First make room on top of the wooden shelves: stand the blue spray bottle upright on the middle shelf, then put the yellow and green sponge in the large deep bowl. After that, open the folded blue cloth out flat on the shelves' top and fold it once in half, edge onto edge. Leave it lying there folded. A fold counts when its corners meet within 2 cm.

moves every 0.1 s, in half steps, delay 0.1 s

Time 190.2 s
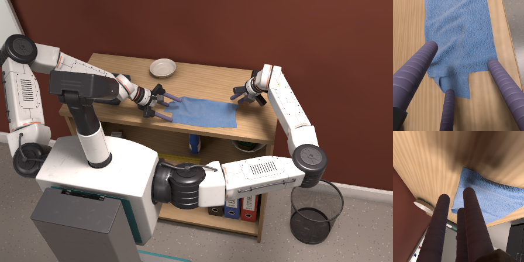C548 R522821575454579540560561448026e568774452 L459829571573567516486537408084e339725539

L498504498
L498498498500500500500
hold
hold
hold
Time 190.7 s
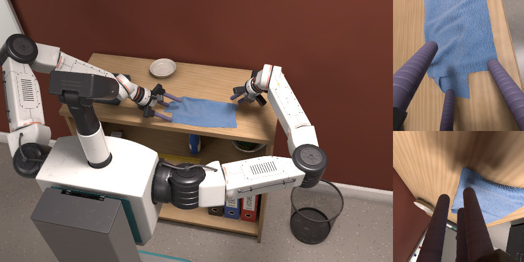C548 R522821575454579540560561448026e568774452 L459829571573567515485537408084e339724539

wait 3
L498500498
hold
L500502498
hold
hold
L498502498500502500500
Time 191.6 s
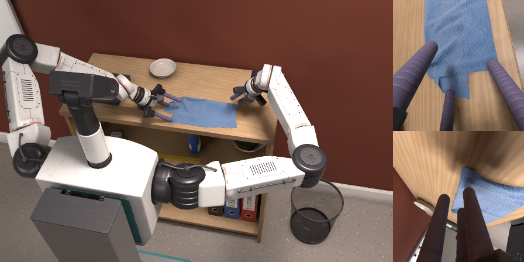C548 R522820575454579540560561448026e568774452 L459829571573567515485537408084e339724539

L496502499500504500497
L496504499500506500500
L494504499500508500493
L493504497500512500500e526484497
L491502498500514500496
